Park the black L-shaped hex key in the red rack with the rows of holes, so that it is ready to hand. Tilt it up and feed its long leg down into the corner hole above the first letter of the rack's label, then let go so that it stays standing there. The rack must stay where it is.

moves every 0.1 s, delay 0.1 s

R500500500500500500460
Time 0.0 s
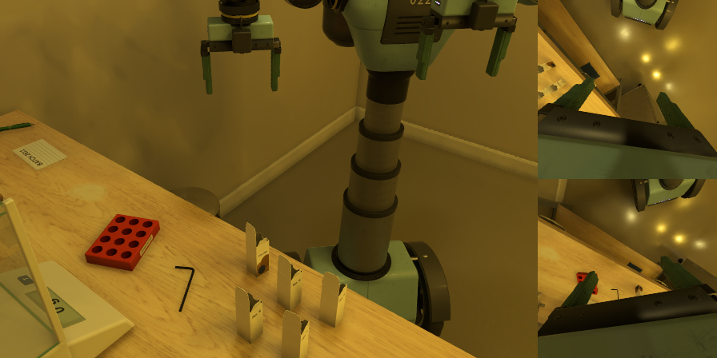C535 R486593457500600500599500512110e443528517 L575575434500600500599500513110e638549462

R492503499498500500460
R478509497495500499460
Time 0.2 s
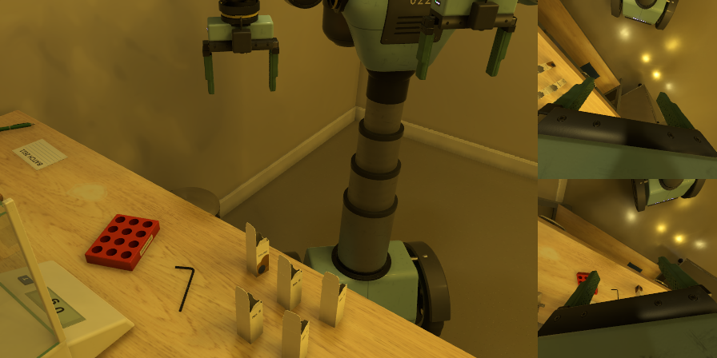C535 R484593457500600499599500512089e442529519 L575575434500600500599500513110e638549462

R466515493493500499460
R459519486491500499460
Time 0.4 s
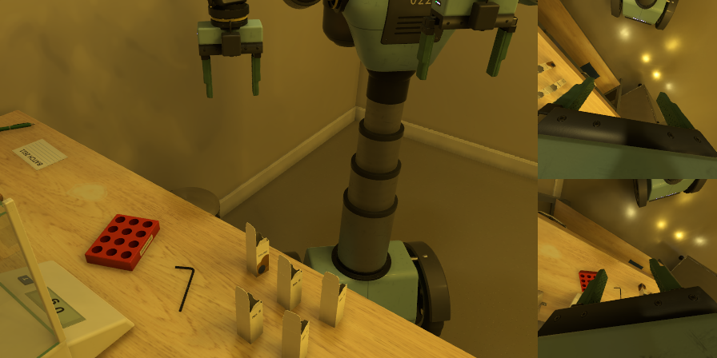C535 R477596455501600493599500512060e441531524 L575575434500600500599500513110e638549462

R460521479490501499472
R463523472490501500500
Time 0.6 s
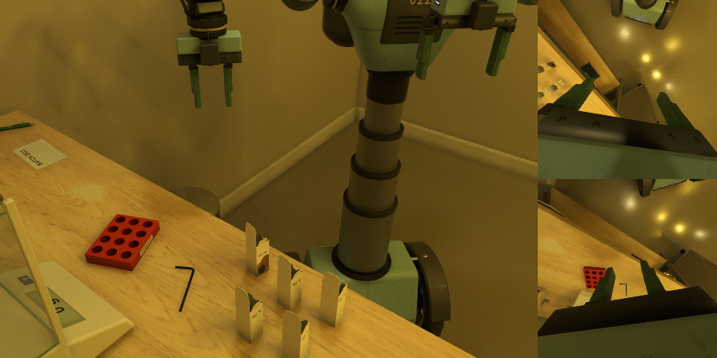C535 R468601451502599486599499512032e441532527 L575575434500600500599500513110e638549462

R470524465490500500500
R477523458490500499500
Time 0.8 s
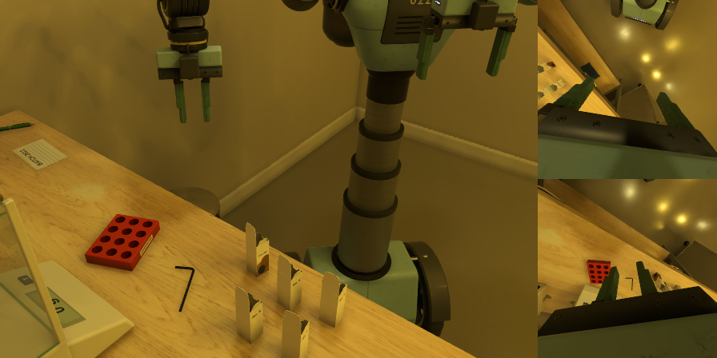C535 R461606443503598479599500512032e439536525 L575575434500600500599500513110e638549462

R485523454489501499500
R493523452489501499500
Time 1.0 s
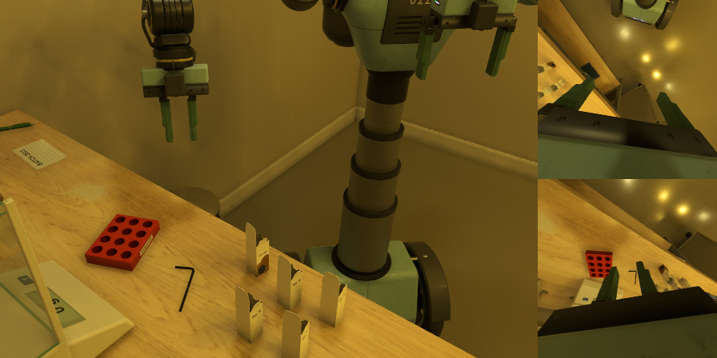C535 R457611433503596471599500511032e438543520 L575575434500600500599500513110e638549462

R499523451489500499500
R503523451489500499500
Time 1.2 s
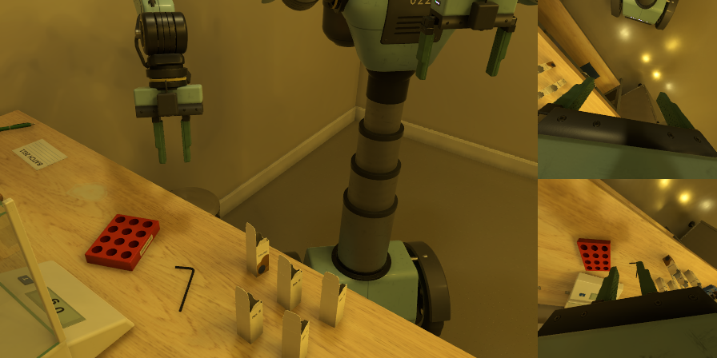C535 R457617423504593464599500511032e437553514 L575575434500600500599500513110e638549462

R506524452489501499500
R510527454489501499500
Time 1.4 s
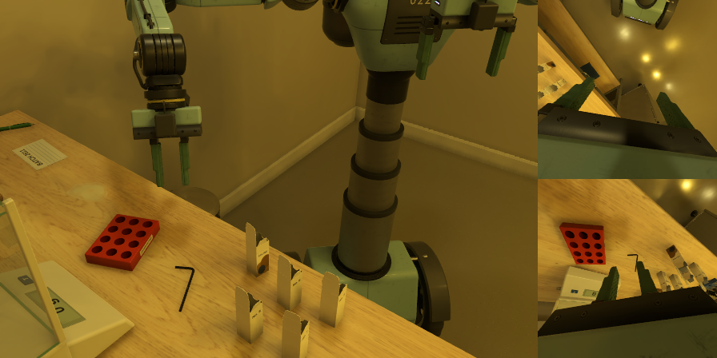C535 R458622412505590457599500511032e438565509 L575575434500600500599500513110e638549462

R512527458490501499500
R512526463491501499500
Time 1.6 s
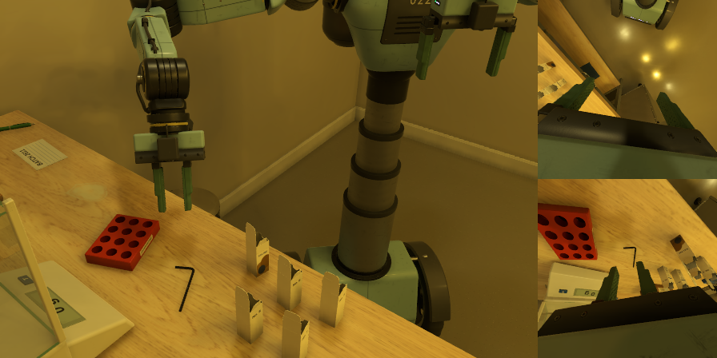C535 R460628403506587450599500511032e441575503 L575575434500600500599500513110e638549462

R511526469491501500500
R509525474492501500500
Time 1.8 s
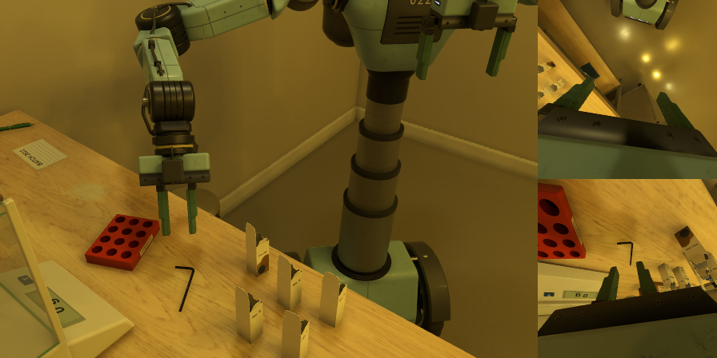C535 R463634396506583445599500510032e444582499 L575575434500600500599500513110e638549462

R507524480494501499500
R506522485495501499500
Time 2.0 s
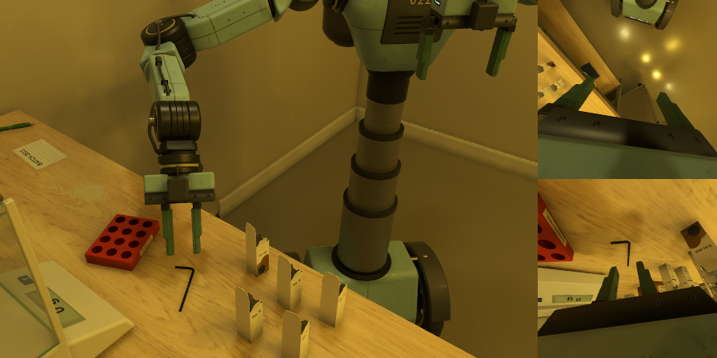C535 R464639391506581441599500510032e446587497 L575575434500600500599500513110e638549462

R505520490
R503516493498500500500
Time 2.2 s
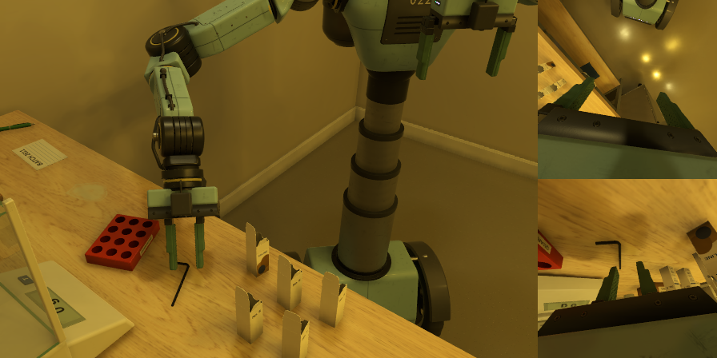C535 R466644389506579439600500510032e449591495 L575575434500600500599500513110e638549462

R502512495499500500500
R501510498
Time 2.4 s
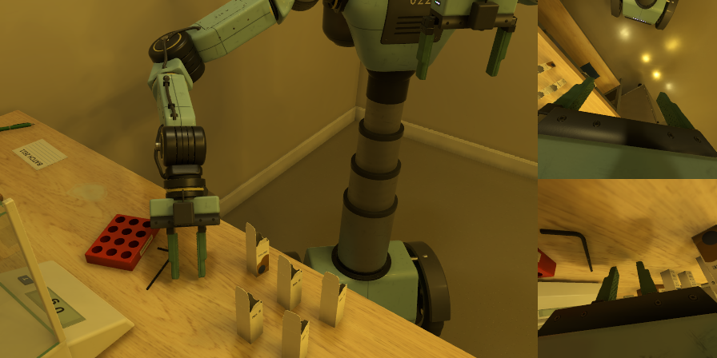C535 R466646388506579439600500510032e450593494 L575575434500600500599500513110e638549462

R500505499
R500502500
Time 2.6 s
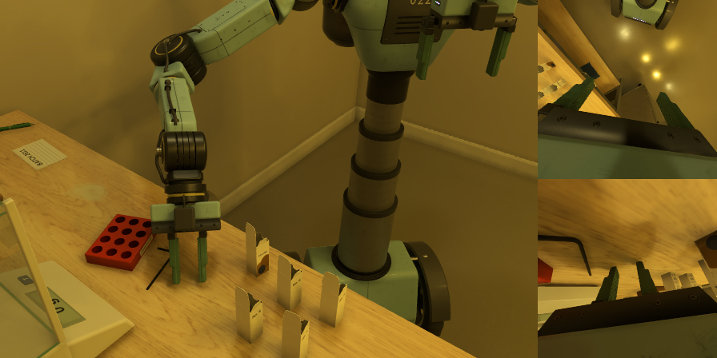C535 R466647387506579438600500510032e450593494 L575575434500600500599500513110e638549462

hold
hold
R497495503500502500500
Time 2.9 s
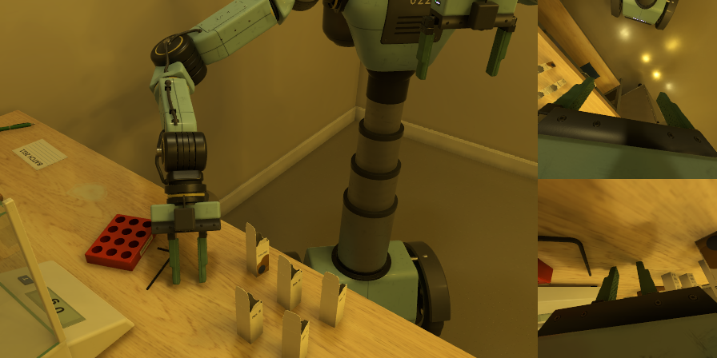C535 R466647387506579438600500510032e450593494 L575575434500600500599500513110e638549462

R492490507500504500500
R487489510500506500500
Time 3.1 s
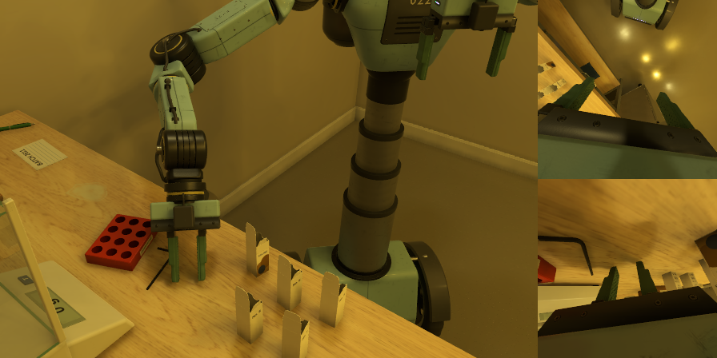C535 R464645389504579438600500507032e449592496 L575575434500600500599500513110e638549462

R485494513500507500500
R486497512500507500500
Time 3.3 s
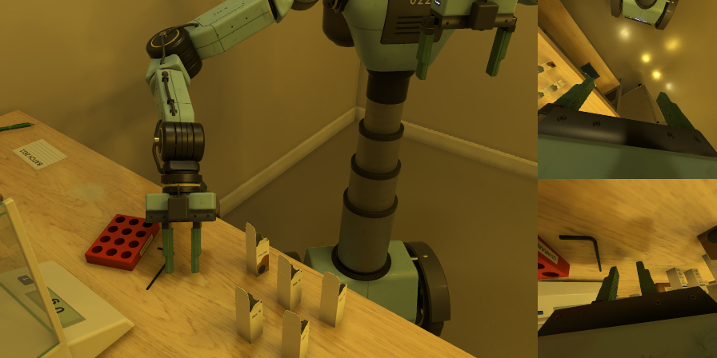C535 R461644392501579438600500501032e446589498 L575575434500600500599500513110e638549462

R488499510500507500500
R490500509500507500500
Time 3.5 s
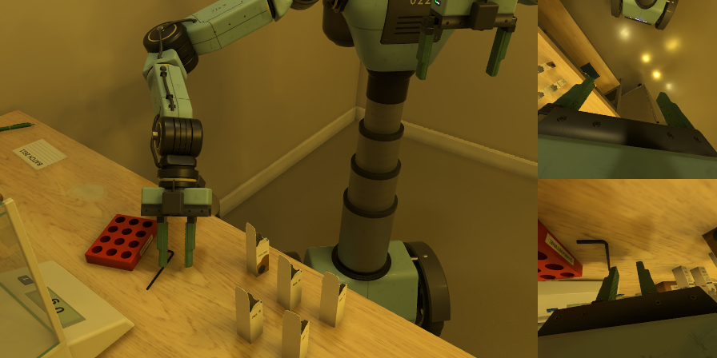C535 R458644394497579438600500496032e445588500 L575575434500600500599500513110e638549462

R491501508500506500500
R492504507500505500500
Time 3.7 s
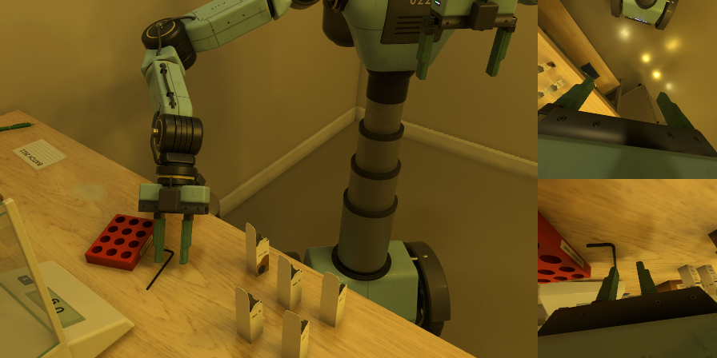C535 R456644396494579438600500491032e444587502 L575575434500600500599500513110e638549462

R493505506500504500500
R495507504
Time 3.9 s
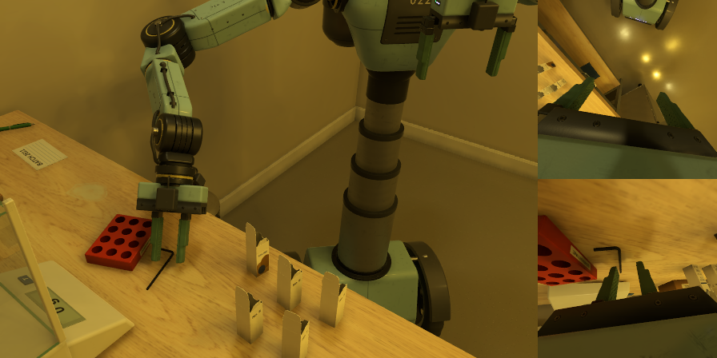C535 R455645397492579439599500488032e444586503 L575575434500600500599500513110e638549462

R497507502
R499507501
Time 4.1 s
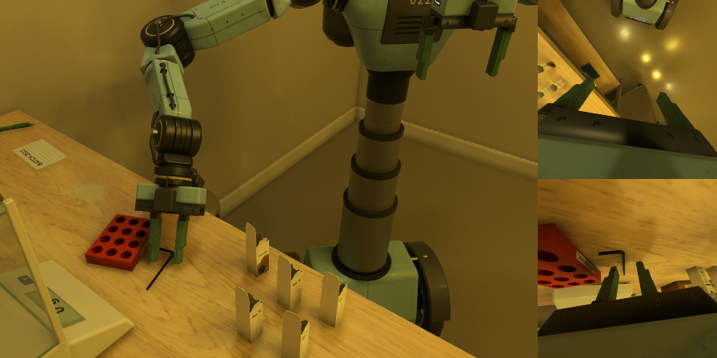C535 R454647398492579439599500487032e444586503 L575575434500600500599500513110e638549462

R499505500
R499503500
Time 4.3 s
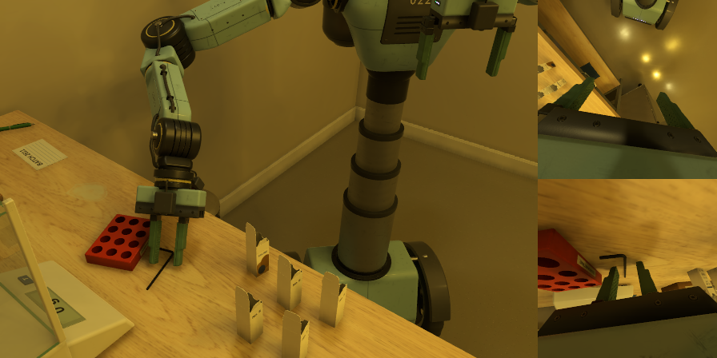C535 R454647398492578439599500488032e444587503 L575575434500600500599500513110e638549462

hold
hold
R499503500501500500468
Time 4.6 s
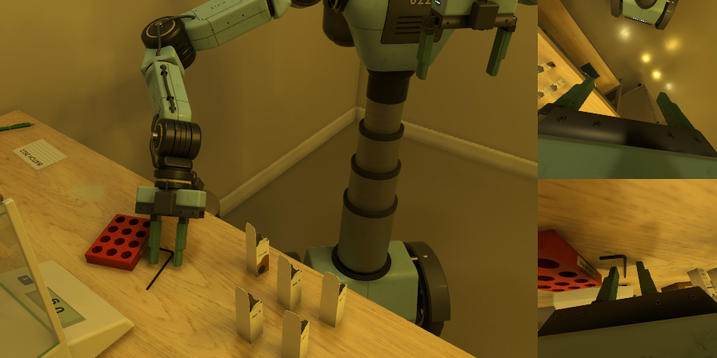C535 R454647398492578438599500488032e444587503 L575575434500600500599500513110e638549462

hold
hold
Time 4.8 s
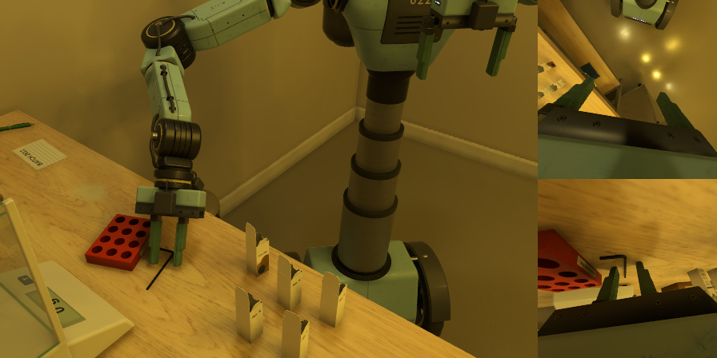C535 R454647398492579439599500488017e444587503 L575575434500600500599500513110e638549462

R500503500
hold
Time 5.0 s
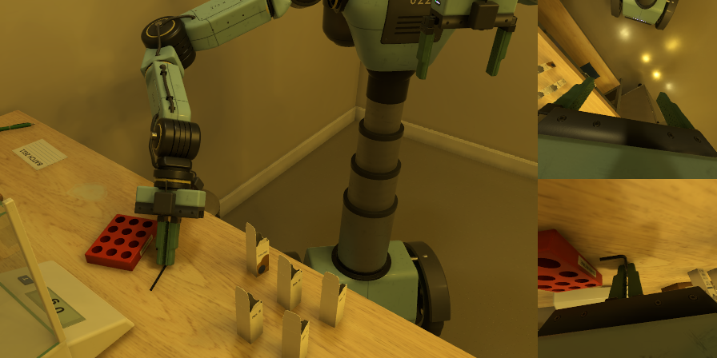C535 R454647398492579439599500488004e444587503 L575575434500600500599500513110e638549462

hold
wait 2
R500493500500500500500
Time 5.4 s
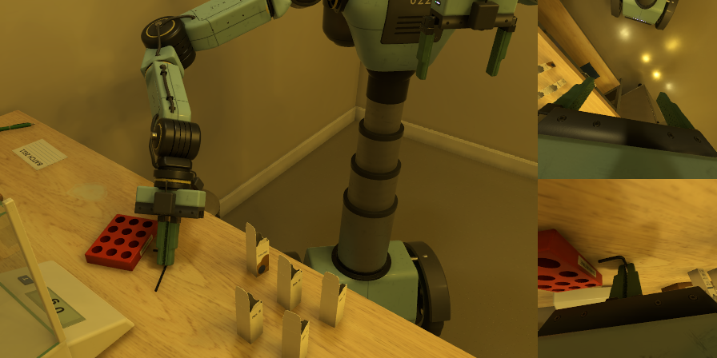C535 R454647398492579439599500488003e444587503 L575575434500600500599500513110e638549462

R500483500
R500474499500497502500
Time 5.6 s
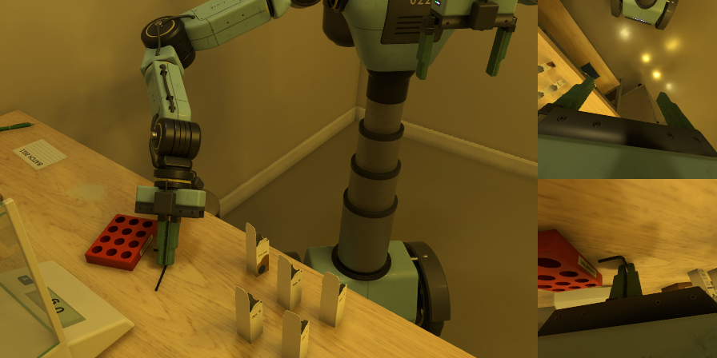C535 R454645398492579439599500488003e443585503 L575575434500600500599500513110e638549462

R500471500501494505500
R500474500503491509500
